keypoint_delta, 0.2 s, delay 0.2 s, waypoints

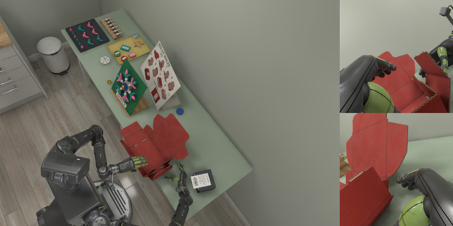R 166 1544 403, -65 50 57, 59 -13 79, 96, tips 15 -12 123, 21 106 124, 4 106 126, -13 107 122, -28 105 102. L -35 1492 407, 74 63 22, -60 77 -20, 96, tips 15 12 123, 21 -105 124, 4 -106 126, -12 -106 122, -28 -101 104. Base. Camera 2444, 9 88 47, 100 -10 0

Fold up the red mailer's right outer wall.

R487505525501500499500500499t500501500i500499500m500500500r500499500l500500500 L502497502499500498500501499t500501500i500500500m500500500r500500500l499497498 B500500500
